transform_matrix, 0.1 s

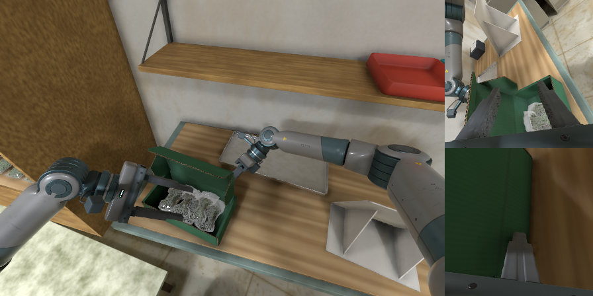R 547 -1 895, -35 66 -67, 63 -36 -69, 0. L 390 104 1065, 9 -83 -55, -72 33 -61, 65. Base. Head 0 46. Camera 135 1 1539, 69 0 -72, 0 -100 0
right matrix: 0.692 0.634 -0.345 0.547 0.659 -0.359 0.661 -0.001 0.295 -0.685 -0.666 0.895; gripper: 0.000
left matrix: -0.686 -0.723 0.086 0.390 -0.449 0.327 -0.831 0.104 0.573 -0.608 -0.549 1.065; gripper: 0.065
base: 0.000 0.000 0.000
head: -0.002 0.802

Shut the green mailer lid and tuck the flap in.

right matrix: 0.692 0.633 -0.345 0.547 0.658 -0.358 0.662 -0.002 0.295 -0.686 -0.665 0.895
left matrix: -0.603 -0.798 0.015 0.406 -0.506 0.368 -0.780 0.095 0.616 -0.478 -0.626 1.115; gripper: 0.066
